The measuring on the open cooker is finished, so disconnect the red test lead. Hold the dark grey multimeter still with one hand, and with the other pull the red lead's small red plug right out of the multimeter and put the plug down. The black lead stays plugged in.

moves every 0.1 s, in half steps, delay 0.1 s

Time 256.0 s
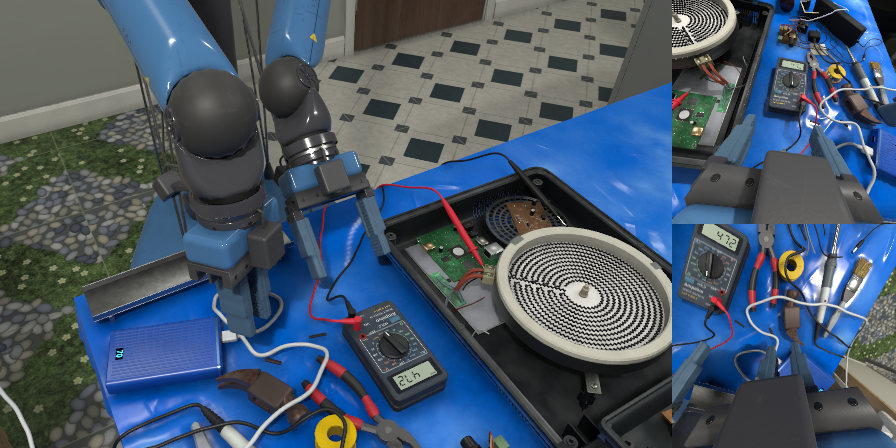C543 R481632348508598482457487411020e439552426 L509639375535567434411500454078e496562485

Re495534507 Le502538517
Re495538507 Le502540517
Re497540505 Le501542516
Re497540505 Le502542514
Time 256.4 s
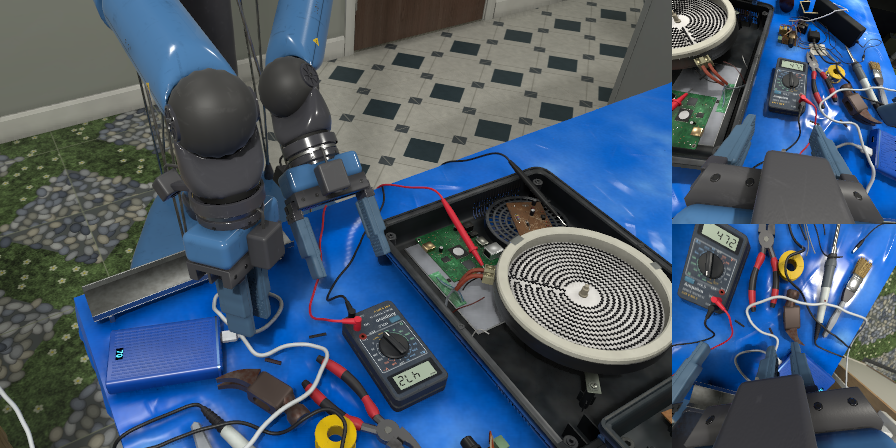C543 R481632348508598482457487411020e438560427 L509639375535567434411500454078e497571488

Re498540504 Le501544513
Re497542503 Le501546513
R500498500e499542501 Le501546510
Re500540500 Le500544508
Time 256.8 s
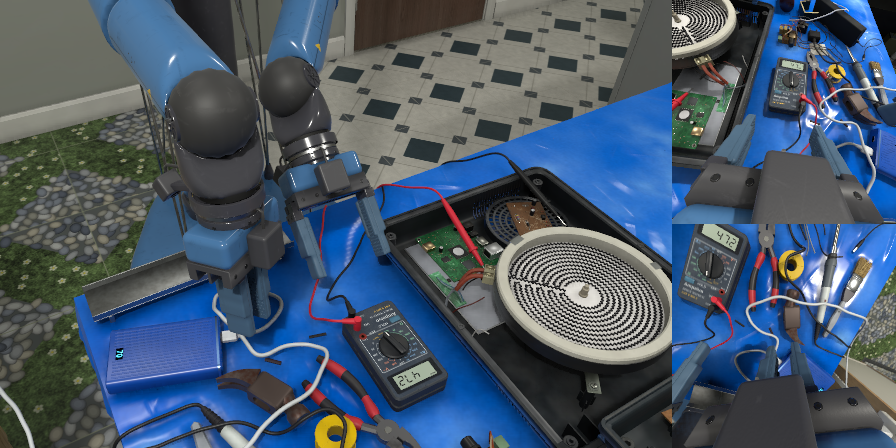C543 R481632348508598482457487411020e438569428 L509639375534567434411500454078e497581492

Re500538500 Le501544507
Re501538499 Le500542506
Re500538497 Le501542504
Re502538496 Le500542503
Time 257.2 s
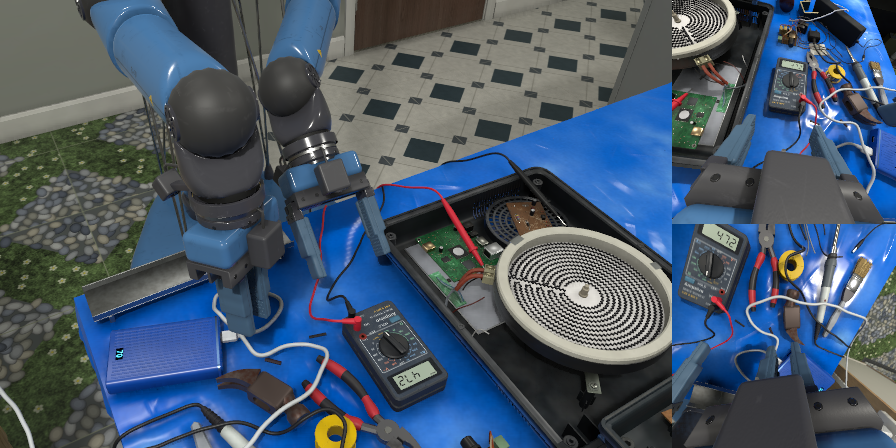C543 R481632348508598482457487411020e437578429 L509639375534567434411500454078e497590493

Re502536496 Le500542500
Re502536496 Le500540500
Re503534495 Le500540500
Re503534495 Le500540497
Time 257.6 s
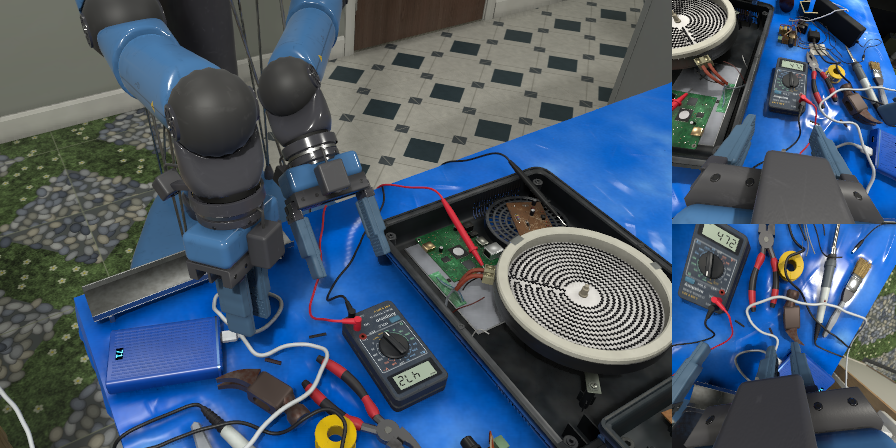C543 R481632348508598482457487411020e438586428 L509639375534567434411500454078e497600494

Re503534495 Le500540497
Re503534492 Le499538496
Re503532492 Le500538494
R500500500e503532492 Le499538493
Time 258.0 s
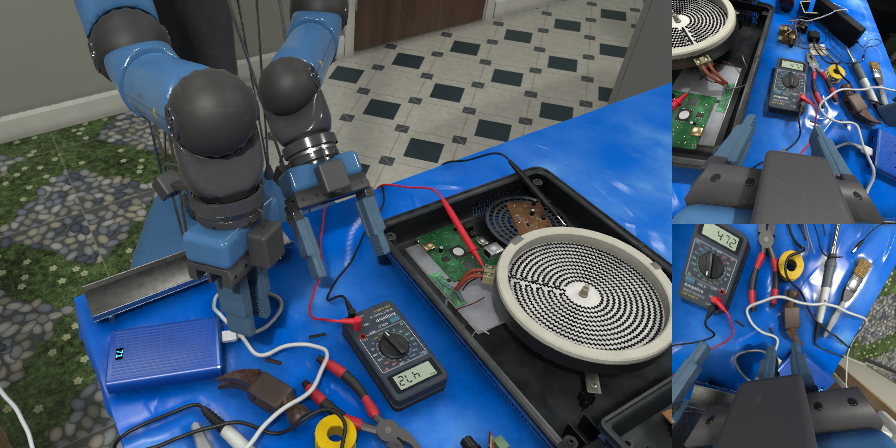C543 R481632348508598482457487411020e439594427 L509639375534567434411500454078e497608493

Re505532490 Le499538493
Re505532490 Le499538493
Re505528490 Le499536493
Re505524490 L500500500e499530493
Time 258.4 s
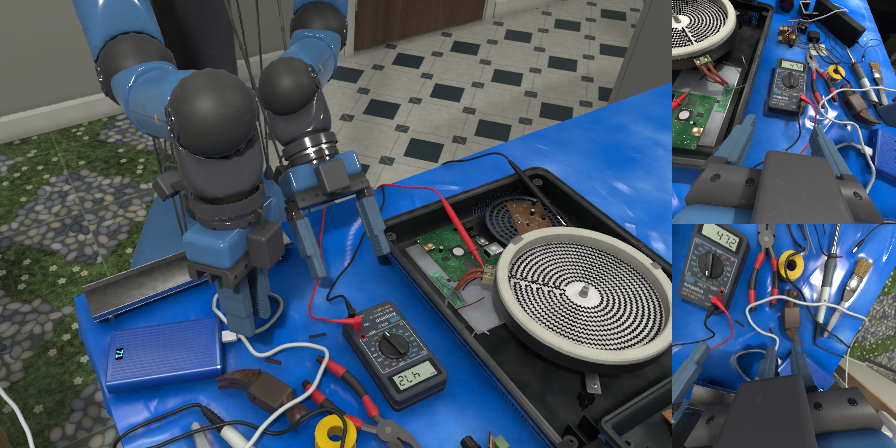C543 R481632348508598482457487411020e440601425 L509639375534567434411500454078e497617492

R500500500e505518493 Le499524493
Re503516495 Le499518493
Re502514496 Le499516496
Re502512496 Le499514496
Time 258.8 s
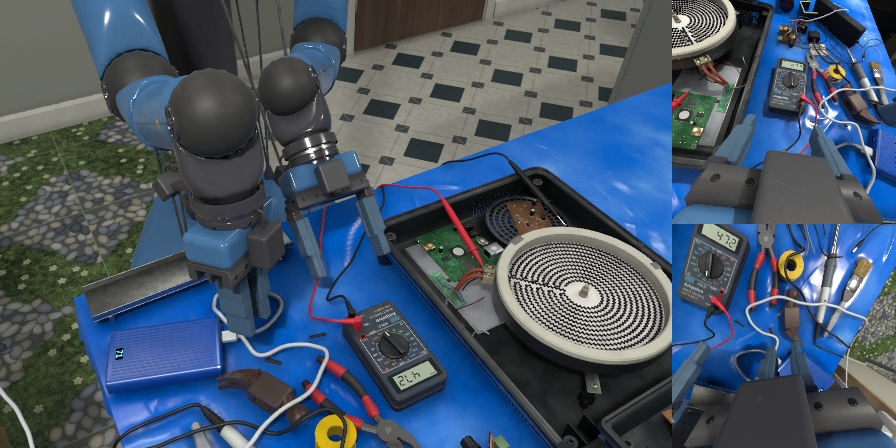C543 R481632348508598482457487411020e441606423 L509639375535567434411500454078e497623490

hold
Re500508497 L500502500e500508497
R500502500
hold
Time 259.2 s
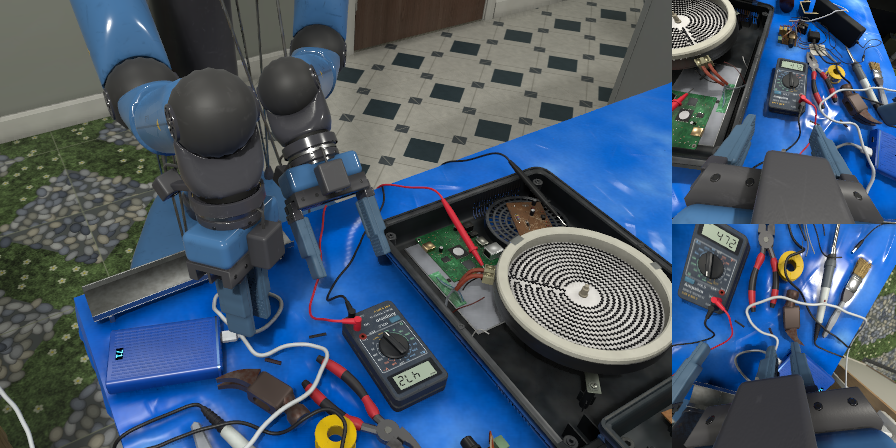C543 R481632348508598482457487411020e441608422 L509639375535567434411500454078e497625489

hold
hold
L500502497500500500497
L500504494
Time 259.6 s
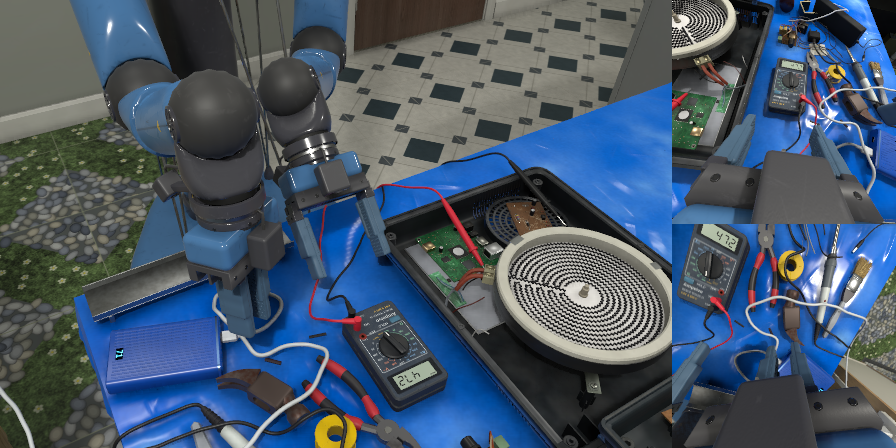C543 R481632348508598482457487411020e441608422 L509639375535567434411500454078e497625489

L502504490
L504506486
L507510483
L507512483
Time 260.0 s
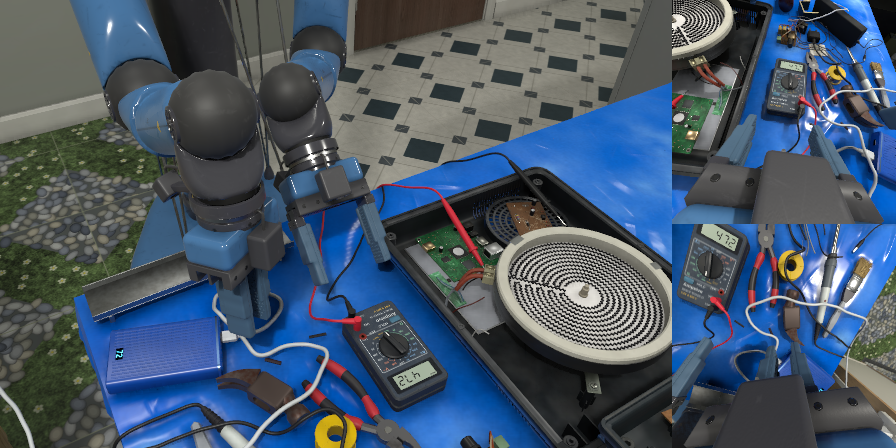C543 R481633348508598482457487411020e441608422 L510640373535567434411500453075e497624488

L505512485
L506512486
L508512485
L508512485
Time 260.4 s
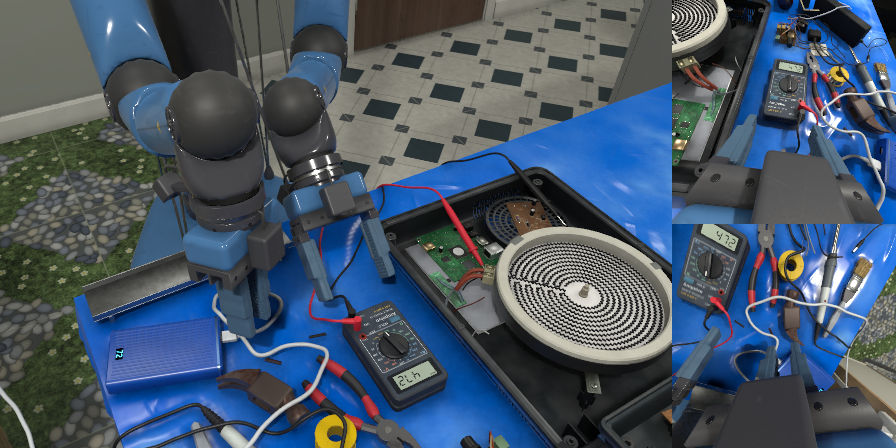C543 R481633348508598482457487411020e441608422 L511643369535567434411500453075e497623485

L506514486
L506514486
L508514485
L506512486
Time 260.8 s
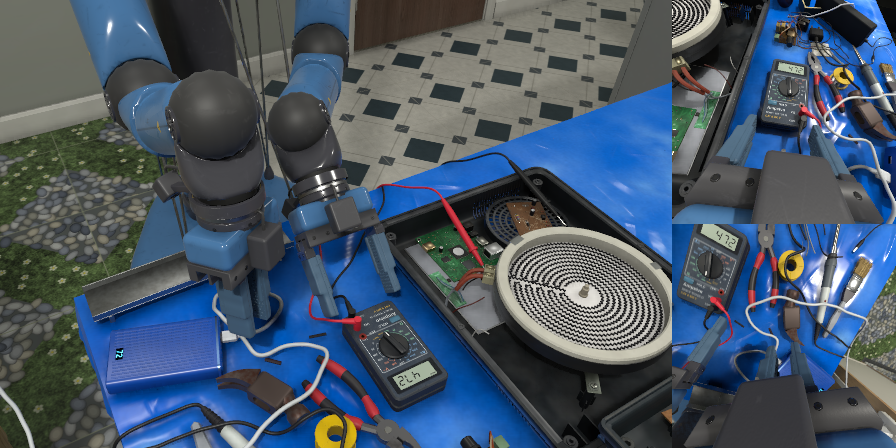C543 R481633348508598482457487411020e441608422 L513646366535567434412500453075e498622483

L506512489
L506512489
L505508490
L503504495
